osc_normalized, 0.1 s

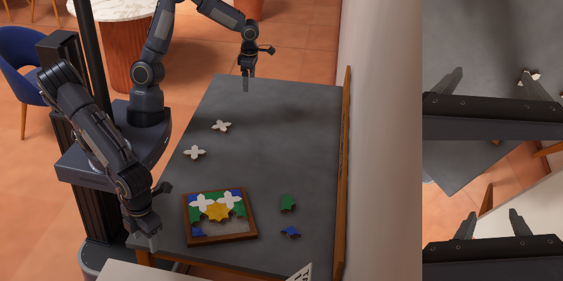R 359 -489 130, 0 1 -100, 90 -44 0, 60. L 430 370 155, 1 0 -100, 2 -100 0, 110. Base. Camera 783 -1139 1044, -26 75 -61, 95 31 -3

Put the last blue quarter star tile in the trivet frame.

[0.000, 0.000, 0.000, 0.000, 0.000, 0.000, -0.09, -0.008, 0.066, 0.010, -0.006, 0.000, 0.017, -0.98, 0.000, 0.000, 0.000]
